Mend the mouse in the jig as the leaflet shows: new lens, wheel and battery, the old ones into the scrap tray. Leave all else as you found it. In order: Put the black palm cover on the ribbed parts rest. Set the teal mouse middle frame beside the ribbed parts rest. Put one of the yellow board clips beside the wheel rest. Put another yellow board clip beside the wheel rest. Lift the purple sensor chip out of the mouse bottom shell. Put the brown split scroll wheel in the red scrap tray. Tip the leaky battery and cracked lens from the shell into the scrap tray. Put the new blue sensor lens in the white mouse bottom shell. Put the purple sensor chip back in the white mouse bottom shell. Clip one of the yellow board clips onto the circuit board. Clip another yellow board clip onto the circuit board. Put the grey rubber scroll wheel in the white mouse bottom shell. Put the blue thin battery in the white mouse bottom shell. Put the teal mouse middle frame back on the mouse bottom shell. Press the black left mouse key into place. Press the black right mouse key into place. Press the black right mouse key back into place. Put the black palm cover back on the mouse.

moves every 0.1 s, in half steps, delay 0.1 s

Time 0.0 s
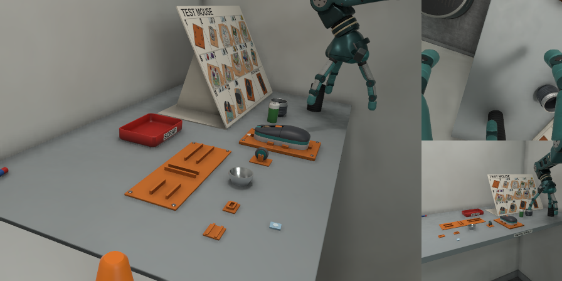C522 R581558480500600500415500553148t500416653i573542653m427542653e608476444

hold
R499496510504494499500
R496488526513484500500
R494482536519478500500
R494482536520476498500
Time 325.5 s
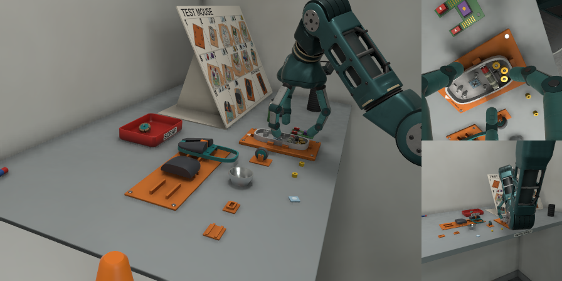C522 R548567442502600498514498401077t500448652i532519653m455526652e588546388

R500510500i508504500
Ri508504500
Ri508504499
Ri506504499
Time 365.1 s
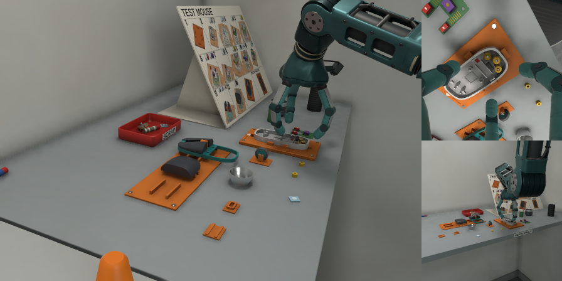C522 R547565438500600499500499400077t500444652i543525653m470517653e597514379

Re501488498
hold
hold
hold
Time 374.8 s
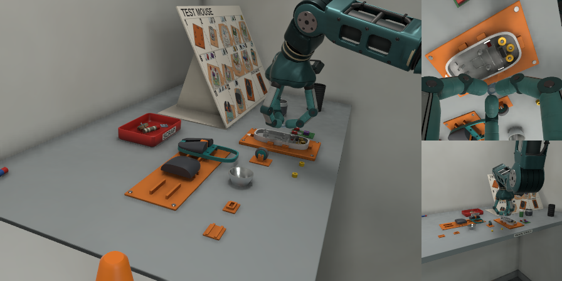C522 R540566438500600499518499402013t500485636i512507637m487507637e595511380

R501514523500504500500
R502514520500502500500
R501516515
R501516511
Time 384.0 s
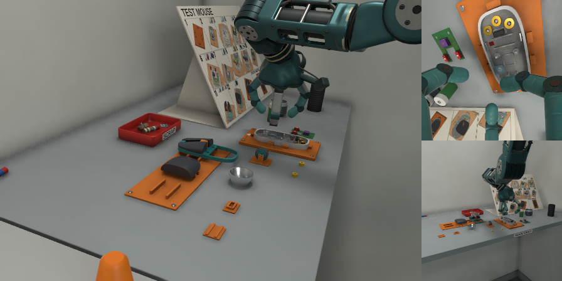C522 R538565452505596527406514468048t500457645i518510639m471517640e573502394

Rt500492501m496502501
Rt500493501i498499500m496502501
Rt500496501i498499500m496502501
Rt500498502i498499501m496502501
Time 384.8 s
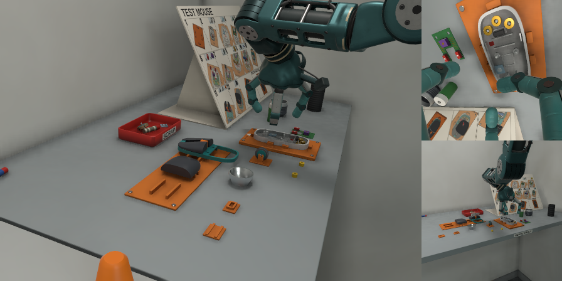C522 R538565452505596527406514468060t500444649i514508641m462522644e573502394

Rt500498501i498499500
Rt500497501i498499501m498501501
hold
Ri498499500
Rt500498500i498499500m499501501
Rt500498500i499499501
Rm499501501
Rt500498500i500500501m499501501
Ri501500501
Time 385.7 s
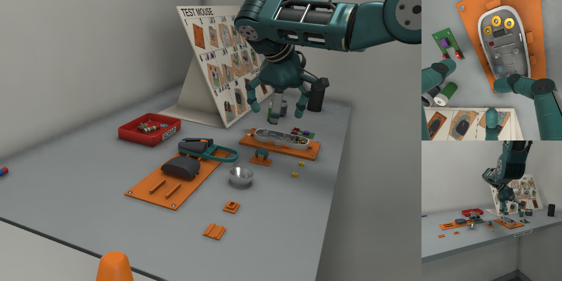C522 R538565452505596527406514468066t500437651i511506644m458524646e573502394

Rm498501501
Ri501501502
Rt500499501
Rm498501501
Rt500499501i501501502
Rt500498500
Rt500497500i501501501m498501501
Rt500497500i501501502
hold
Rt500498500i501501501m498501500
Rt500498500i502501501m498501500
Rt500498500i502501501
Rt500498500m499500501
Rt500498500i501501501
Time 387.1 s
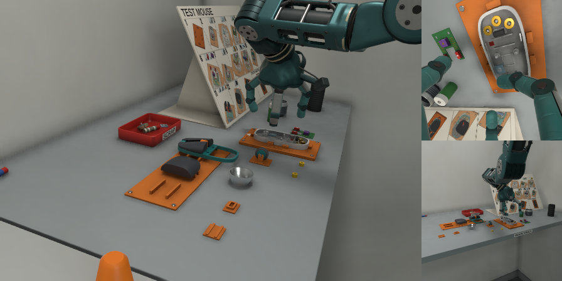C522 R538565452505596527406514468078t500431652i516509649m452528649e573502394

Rt500498500m499500501
Rt500498500m499501501
Rt500498500i501501501
Rt500498500m498501500
Rt500498500m498501500
Rt500498500i501501501
Rt500498500m498501501
R501504498i501501502
R501510498i501501501
R501512498m498501501
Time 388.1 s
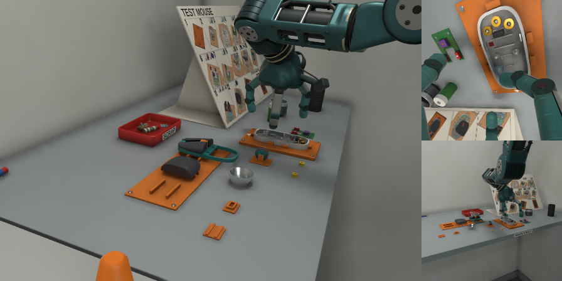C522 R538566452505596527406514468087t500426652i518510652m448530651e573502394

R500510500
R503510499m498501500
R503508499m498501500
R502506501
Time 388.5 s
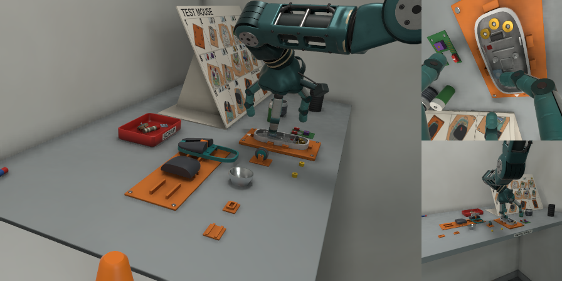C522 R539568452505596527406514468089t500426652i518511652m446531651e573502394

hold
R500500500m498501500
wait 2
Rm499501501
hold
Rm499501501
Rm498501500
Rm498501500
Rm498501500
Rm498501500
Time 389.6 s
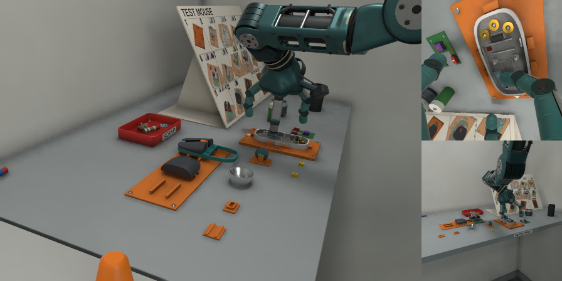C522 R539569452505596527406514468093t500426652i518511652m440534652e573502394

Rm498501500
R500502500m498501500
R500504500
R498504499
R499504497
hold
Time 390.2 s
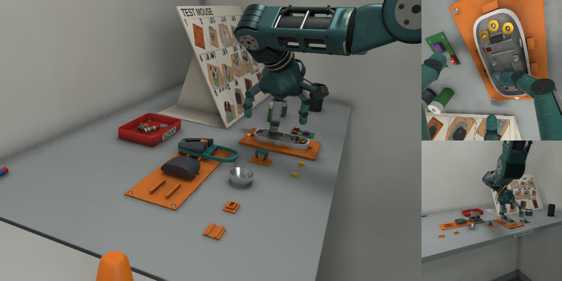C522 R539570452505596527406514468094t500426652i518511652m439535652e573502394

hold
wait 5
R500502500
hold
R499502502
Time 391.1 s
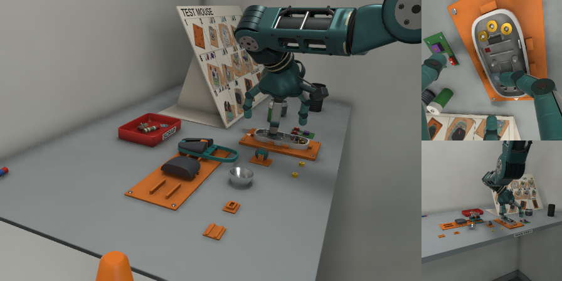C522 R539570452505596527406514468094t500426652i518511652m439535652e573502394

hold
R500500500
Ri501500501
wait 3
R500502500
Ri502501500
R500502500
Ri503502501
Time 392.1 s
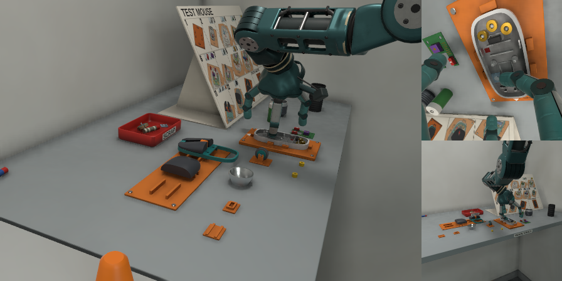C522 R539570452505596527406514468094t500426652i518510652m439535652e572502394

R500502500i504502501
Ri504502502
hold
Ri503502502
Ri502501502
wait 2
Ri504502501
R501502503
Ri505503502
Ri506503502
R501502503i505503502
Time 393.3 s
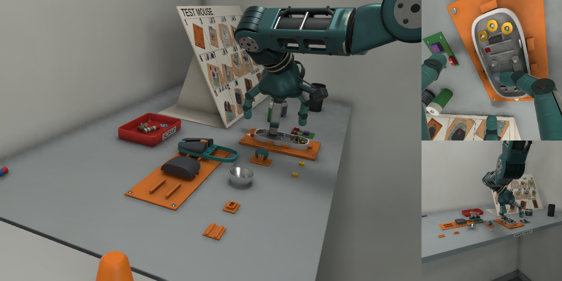C522 R539570452505596527406514468095t500426652i519511652m439535652e572502394

hold
Ri503502502
Ri502501501
Ri500500501
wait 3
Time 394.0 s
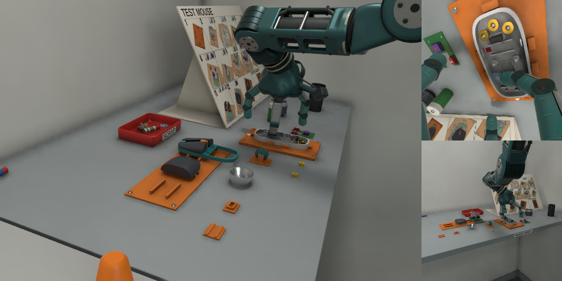C522 R539570452505596527406514468094t500426652i519511652m439535652e572502394

hold
Ri497498500
hold
hold
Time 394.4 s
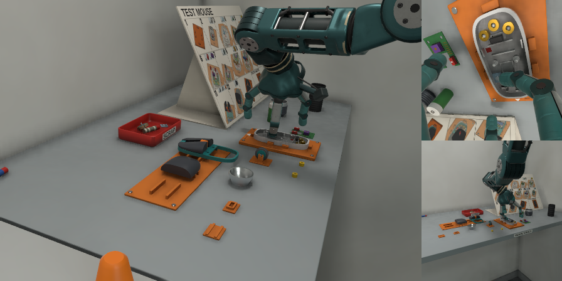C522 R539570452505596527406514468093t500426652i517510652m439535652e572502394

Ri497498500
hold
Ri497498500
hold
Ri496498499
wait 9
R501500504
R501498504
hold
R501498504i496498499
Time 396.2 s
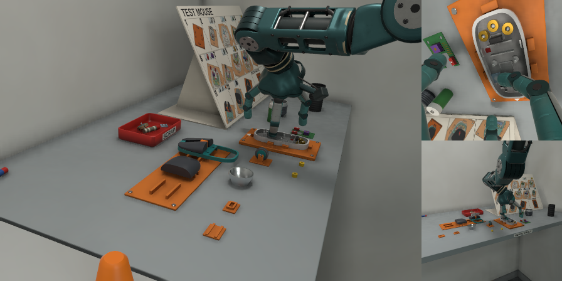C522 R539570452505596527406514468092t500426652i516509654m439535652e572502394

R501496504
R501496504
R501496504
Ri496497499
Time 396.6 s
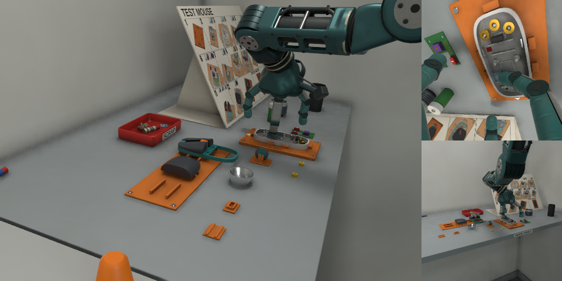C522 R539570452505596527406514468093t500426652i517510655m439535652e572502394

hold
hold
hold
hold
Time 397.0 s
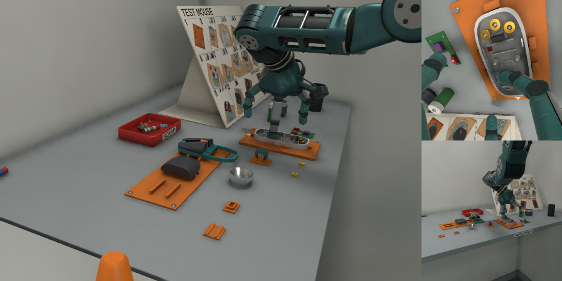C522 R539570452505596527406514468093t500426652i517510655m439535652e572502395

Ri496498499
hold
hold
hold
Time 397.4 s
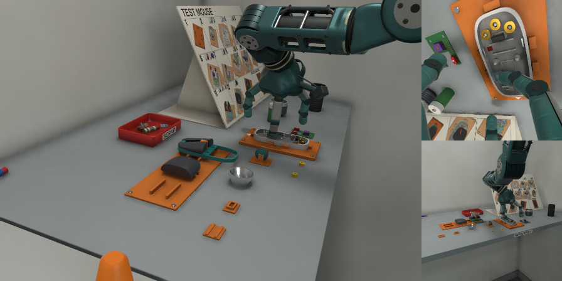C522 R539570452505596527406514468094t500426652i518510656m439535652e572502395

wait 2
Ri496498499
R500498500
hold
R500498500
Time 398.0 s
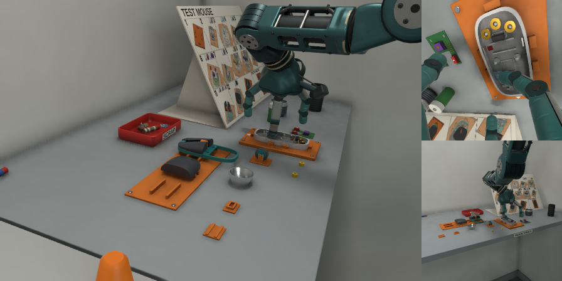C522 R539569452505596527406514468094t500426652i518510656m439535652e573502395

Ri496498499
hold
hold
hold
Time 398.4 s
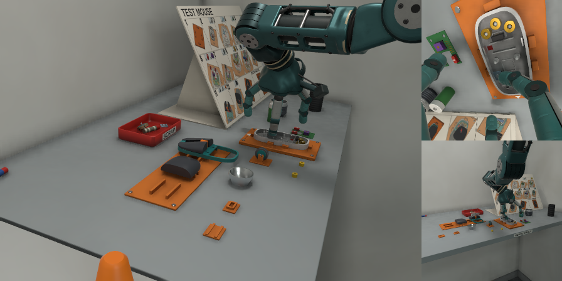C522 R539569452505596527406514468093t500426652i517510656m439535652e573502394

R499498502i496498499
hold
hold
hold
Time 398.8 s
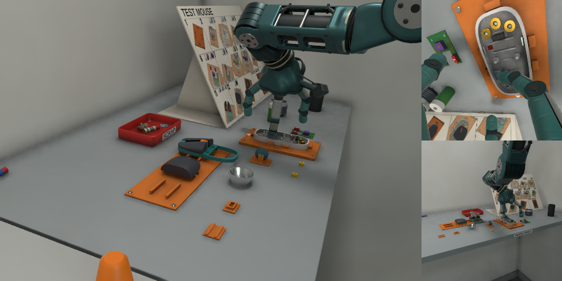C522 R539569452505596527406514468093t500426652i517510657m439535652e572502394

Ri496498499
hold
hold
hold
R500500500499494502500
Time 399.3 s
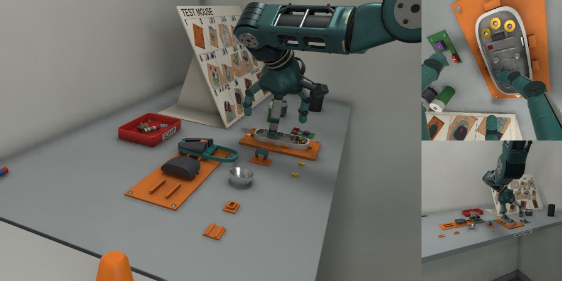C522 R539569452505596527406514468093t500426652i517510657m439535652e572502394

R502500501500488500500i496498499
R503500499500484500500
R503500499500484500500
R503500499500486500500
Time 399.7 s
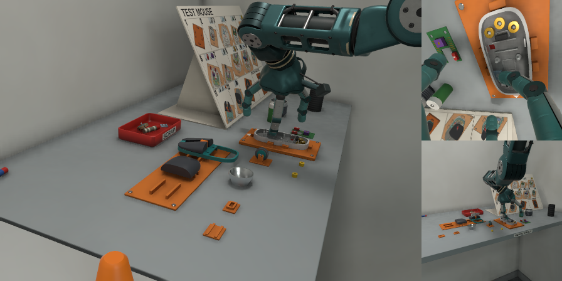C522 R539569452502596527409513461093t500426652i517510657m439535652e575504393

R502502501502484501500
R500502500502484501500
R502500501500484500500
R502500501500484500500i496498499
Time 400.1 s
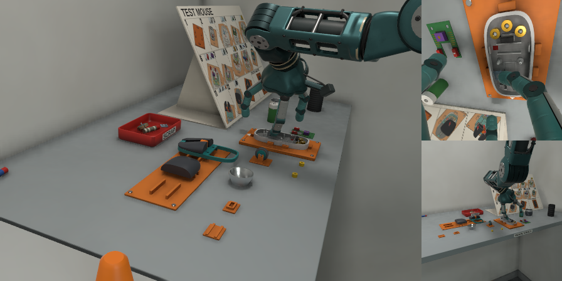C522 R539569452499596527414513451093t500426652i517510657m439535652e578505391

R500500500502486501500
R500500500502486501500
R500500500500486500500
R502500501500490500500
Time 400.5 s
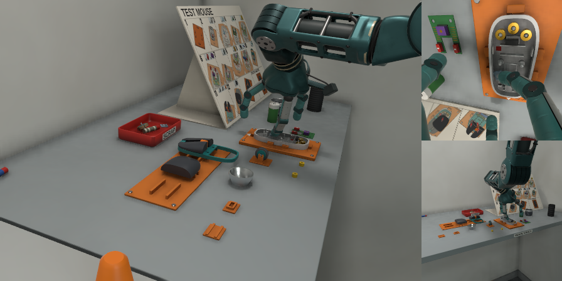C522 R539569452496596527420513441093t500426652i517510658m439535652e581507389

Ri496498499
hold
hold
hold
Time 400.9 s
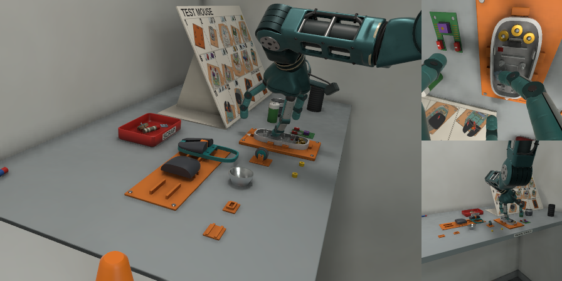C522 R539568452495596527423513438093t500426652i517510658m439535652e582507388

hold
hold
Ri496498499
R499498502
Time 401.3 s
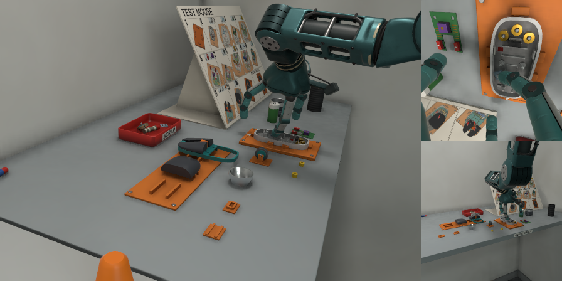C522 R539569452495596527423513438093t500426652i517510658m439535652e582507388

hold
R499498502
R501498503
R501498503
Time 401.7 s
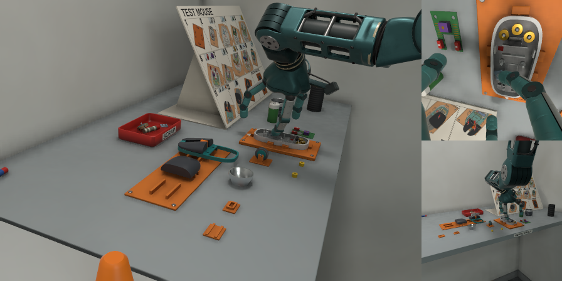C522 R539568452494596527423513438093t500426652i517510658m439535652e582507388

hold
Ri496498499
hold
hold
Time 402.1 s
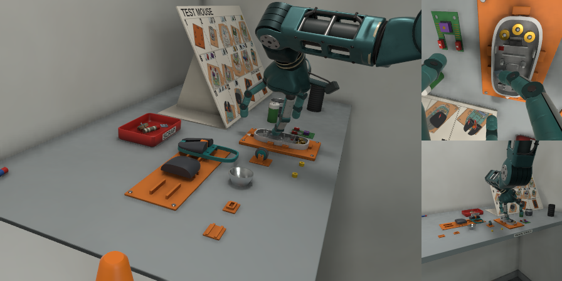C522 R539568452494596527423513438094t500426652i518510658m439535652e582507388

hold
hold
hold
R499500502500494500500i496498499
R500500500500488500500
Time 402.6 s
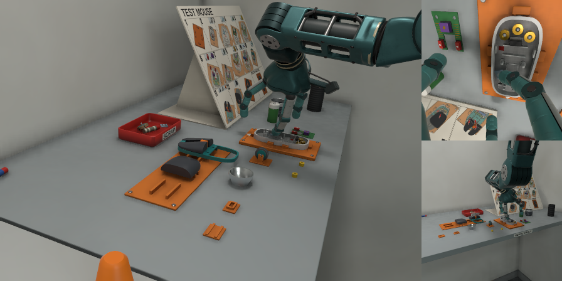C522 R539568452494596527423513438094t500426652i518510659m439535652e582507388

R503500499501486498500
R503500499501486498500
R500500500502486501500
R501500498500486500500
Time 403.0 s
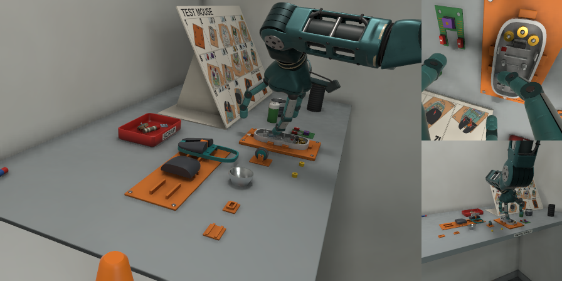C522 R539568452493596526429513431092t500426652i515509658m439535652e584508387

R501500498500484500500
R501500498500484500500
R503500499500486500500
R501500498499486502500
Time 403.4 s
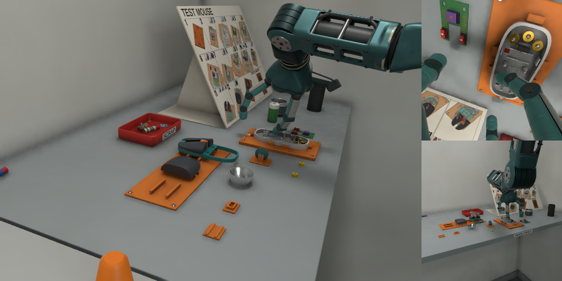C522 R539568451490596525438514423091t500426652i514508658m439535652e587509385

R501502498499486502500
R501500498502486501500
R501498498502486501500
R501500498500486500500
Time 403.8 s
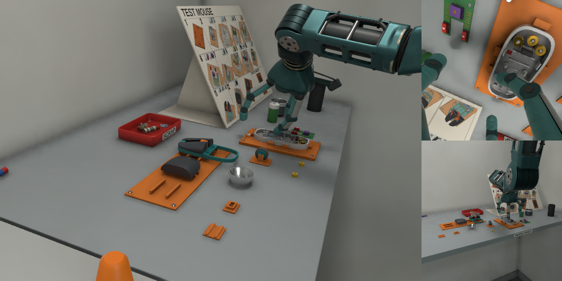C522 R539568451486596524446513417091t500426652i514508658m439535652e590510383

hold
hold
hold
hold
hold
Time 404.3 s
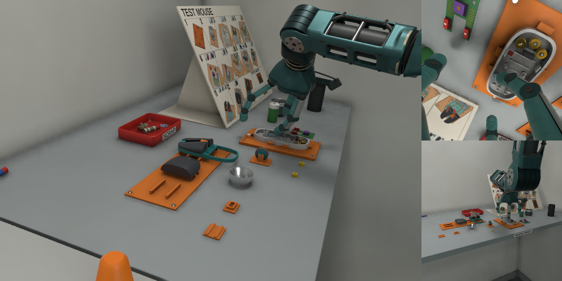C522 R539568451485596523451513414091t500426652i514508658m439535652e591510382

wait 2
R501496498
R499494496
R499492496
R499492496
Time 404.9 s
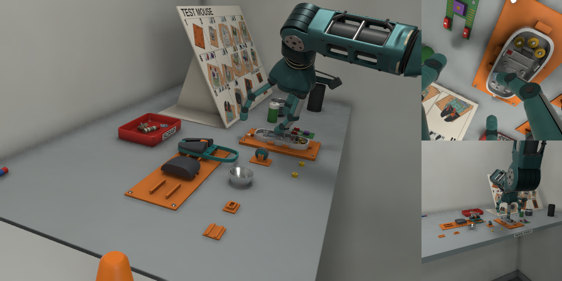C522 R539567450485596523451513414091t500426652i514508658m439535652e592510382

R499492496
R499492496
hold
hold
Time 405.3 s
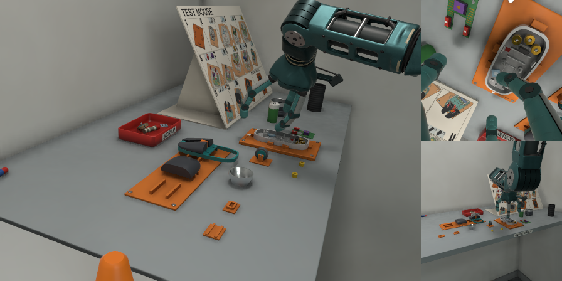C522 R539565450485596523451513414091t500426652i514508658m439535652e592511382

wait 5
R497500503
R495500509
R495500509
R494502506
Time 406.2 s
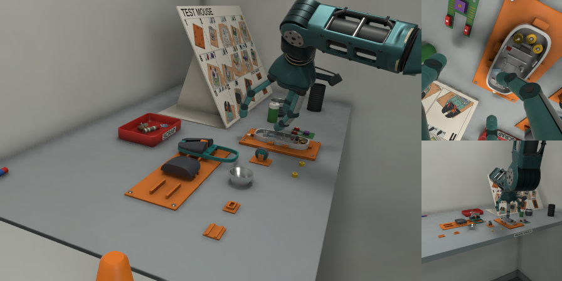C522 R538565450485596523451513414091t500426652i514508658m439535652e591510382

R496504505
R496504505
R499504504
R499504502
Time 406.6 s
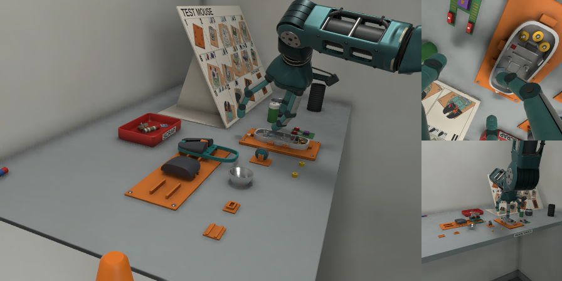C522 R537566452485596523451513414091t500426652i514508658m439535652e590510383

R499506502
R497506501
R499504502
R499506502
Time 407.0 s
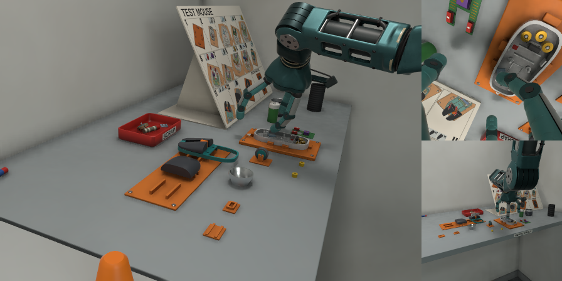C522 R537567452485596523451513414091t500426652i514508658m439535652e590510384

R499506502
R500506500
hold
hold
